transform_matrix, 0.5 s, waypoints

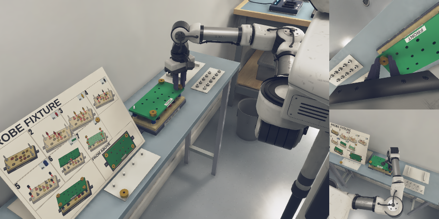R 652 -231 87, 0 0 -100, 41 91 0, 23. Base. Camera 209 619 710, 41 -68 -61, -86 -51 -1
matrix: -0.911 0.412 0.002 0.652 0.412 0.911 -0.001 -0.231 -0.003 0.000 -1.000 0.087; gripper: 0.023
base: 0.000 0.000 0.000

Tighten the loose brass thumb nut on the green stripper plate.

matrix: -0.848 0.530 0.002 0.652 0.530 0.848 -0.001 -0.233 -0.002 0.000 -1.000 0.087; gripper: 0.000
